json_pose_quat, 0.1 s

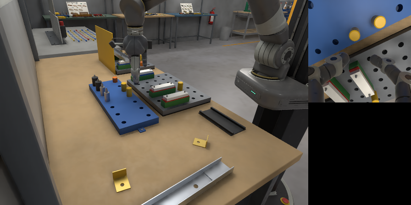R 648 -23 978, -2 -4 -100, -13 -99 4, 38, tips 0 -32 175, 30 125 157, 0 30 178, -30 122 159. Base. Camera 677 758 1282, -12 -87 -48, -99 12 3
{"arm": {"position": [0.648, -0.023, 0.978], "rotation": [0.019, 0.998, -0.063, -0.007], "gripper": 0.038, "thumb": [0.000, -0.032, 0.175], "index": [0.030, 0.125, 0.157], "middle": [0.000, 0.030, 0.178], "ring": [-0.030, 0.122, 0.159]}, "base": [0.000, 0.000, 0.000]}

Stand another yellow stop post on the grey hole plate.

{"arm": {"position": [0.680, -0.016, 0.978], "rotation": [0.017, 0.998, -0.062, -0.003], "gripper": 0.039, "middle": [0.000, 0.029, 0.178], "ring": [-0.030, 0.126, 0.156]}}
